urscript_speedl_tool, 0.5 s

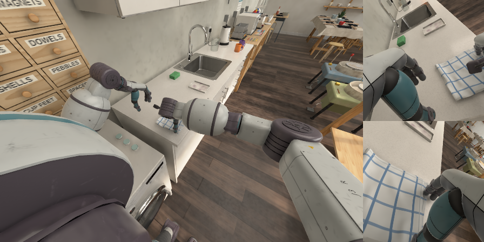R 4 603 502, 3 100 -4, 63 2 78, 110, tips 21 -7 153, 30 125 155, 6 122 155. L -221 461 539, 5 100 -3, -41 0 -91, 68, tips 21 -14 153, 30 -102 154, 6 -102 154. Head 33 49. Camera 1534, 0 75 66, 100 0 0

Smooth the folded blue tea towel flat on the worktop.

speedl(in_tool([0.004, 0.059, -0.033, -0.04, -0.05, -0.08]), a=5) # right
rq_move(1) # right
set_thumb([-0.001, -0.011, -0.003]) # right
set_index([-0.001, 0.006, 0.000]) # right
set_middle([0.000, 0.011, 0.000]) # right
speedl(in_tool([0.000, 0.000, 0.000, 0.00, 0.00, 0.00]), a=5) # left
rq_move(110) # left
set_thumb([0.000, 0.000, 0.000]) # left
set_index([0.000, 0.000, 0.000]) # left
set_middle([0.000, 0.000, 0.000]) # left
set_head([0.00, 0.00])
